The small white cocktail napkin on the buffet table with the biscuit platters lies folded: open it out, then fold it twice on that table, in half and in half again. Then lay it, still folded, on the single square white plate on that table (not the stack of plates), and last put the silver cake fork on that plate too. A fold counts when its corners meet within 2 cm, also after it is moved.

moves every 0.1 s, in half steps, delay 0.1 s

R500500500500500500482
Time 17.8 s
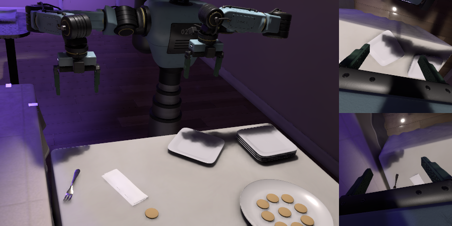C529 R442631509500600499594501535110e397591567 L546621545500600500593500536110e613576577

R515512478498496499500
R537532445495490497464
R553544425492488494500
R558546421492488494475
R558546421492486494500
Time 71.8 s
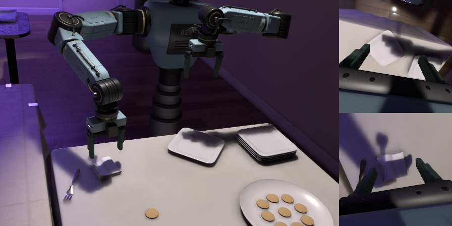C529 R471667480500600500582500557088e427589537 L545621545500600500593500536110e613577577

R529524486496498509465 L568500529
R528530487496498507500 L584500533
R514530493498500503470 L581500533
R504528498499500502500 L577500533
R503524499 L580500532
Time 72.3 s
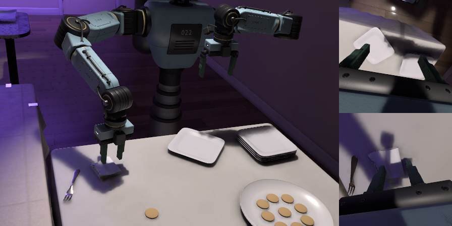C529 R475674477495600498582505557035e434592533 L564621553500600499593500536110e632579589

R503522502 L580500532e562504559
R505522503 L579500534
R503520502 L579500534
R502514501500500500493 L578500531
R498510499 L578500531
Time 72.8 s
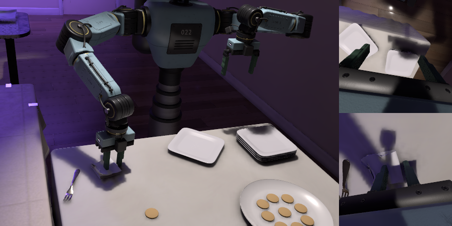C529 R476679478495600497582506557035e435594532 L586621562500600499593501536110e647582606

R493510496498500503489 L573500528
R492510494 L545500516
R492510497498500503492 L514500505
R489510495
R489510495499500504494
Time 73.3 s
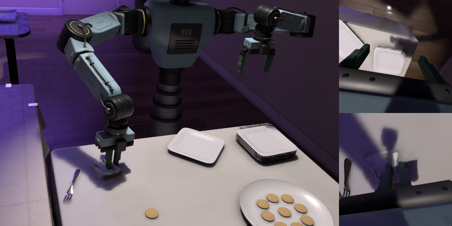C529 R476679477493600495582508557015e435594532 L598621567500600499593500536110e653584615

R487510494
R487510494
R486510495
R488508497
R489506498
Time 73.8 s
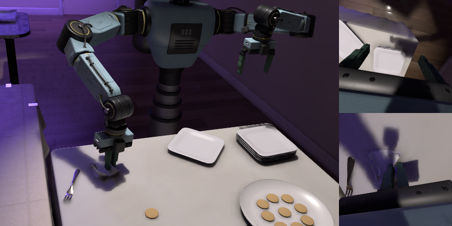C529 R474679476492600495581510557008e436594532 L598621567500600499593500536110e653584615

hold
R494504498
hold
R496502499500500500495
hold
